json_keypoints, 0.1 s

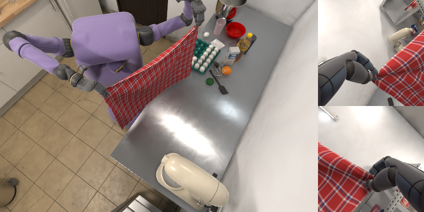R 511 -14 1421, 46 52 -72, 48 53 70, 0, tips 18 31 107, 26 45 108, 7 45 108. L 181 540 1428, 41 11 -91, -87 -24 -42, 0, tips 16 -36 106, 26 -42 107, 7 -42 107. Camera 917 150 2161, -37 9 -92, 21 98 1
{"right": {"points": [455.6, -76.8, 1507.5, 505.9, -19.2, 1414.4, 515.5, -8.6, 1428.4], "thumb": [17.6, 31.1, 106.6], "index": [26.3, 45.3, 108.0], "middle": [7.2, 45.3, 108.0]}, "left": {"points": [131.7, 527.0, 1536.7, 171.8, 538.0, 1423.6, 189.3, 542.9, 1432.1], "thumb": [16.4, -35.7, 106.1], "index": [26.3, -41.7, 106.7], "middle": [7.2, -41.7, 106.7]}}

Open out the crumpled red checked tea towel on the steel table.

{"right": {"points": [455.4, -77.5, 1507.6, 505.6, -19.9, 1414.6, 515.3, -9.3, 1428.5], "thumb": [22.0, 69.4, 84.9], "index": [26.3, 19.5, 90.0], "middle": [7.2, 28.6, 99.0]}, "left": {"points": [132.1, 525.2, 1537.0, 171.9, 536.4, 1423.9, 189.3, 541.5, 1432.4], "thumb": [21.8, -71.1, 85.0], "index": [26.3, -19.1, 90.2], "middle": [7.2, -28.1, 99.2]}}
